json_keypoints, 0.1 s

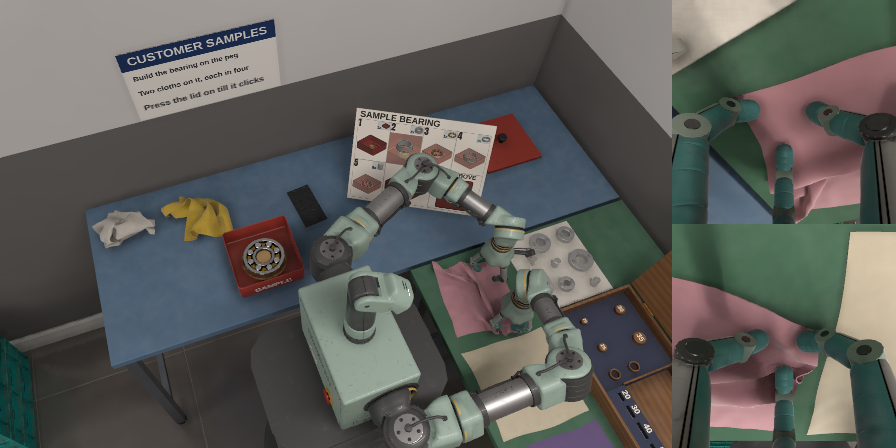R 503 11 14, -1 0 -100, -51 -86 0, 32, tips 0 -24 145, 18 11 144, -23 13 144. L 539 178 15, 1 0 -100, 5 -100 0, 47, tips 0 30 146, 28 -16 146, -27 -15 146. Base. Camera -200 -418 1560, 20 50 -84, 93 -37 1
{"right": {"points": [503.2, 10.8, 133.5, 515.9, 33.2, 13.5, 489.3, -11.4, 13.6], "thumb": [0.0, -24.2, 144.6], "index": [18.4, 10.7, 144.0], "middle": [-22.8, 13.3, 144.3]}, "left": {"points": [537.9, 178.1, 134.8, 540.9, 145.2, 14.8, 537.6, 211.7, 14.9], "thumb": [0.0, 30.5, 145.9], "index": [28.5, -16.3, 146.2], "middle": [-26.6, -15.3, 145.7]}, "base": [0.0, 0.0, 0.000]}

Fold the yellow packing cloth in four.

{"right": {"points": [504.6, 10.6, 129.8, 518.3, 33.3, 9.9, 491.4, -11.9, 9.8], "thumb": [0.0, -24.9, 145.5], "index": [20.0, 11.3, 144.8], "middle": [-20.6, 12.0, 145.3]}, "left": {"points": [537.8, 178.2, 130.3, 539.4, 154.1, 10.3, 537.1, 202.1, 10.3], "thumb": [0.0, 24.8, 144.3], "index": [17.6, -10.4, 143.4], "middle": [-18.0, -10.6, 143.0]}}
